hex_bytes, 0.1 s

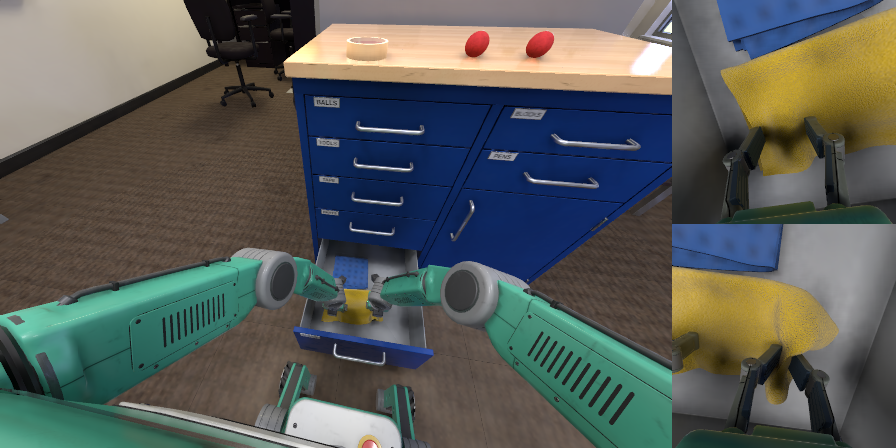R 148 848 343, 3 98 19, 99 0 -17, 8. L -4 874 355, 3 98 18, 99 0 -16, 50. Base. Camera 896, 0 74 68, 100 0 0

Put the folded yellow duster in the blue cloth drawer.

7F78567FF800800800F467FF8277FD80080080090E800800800
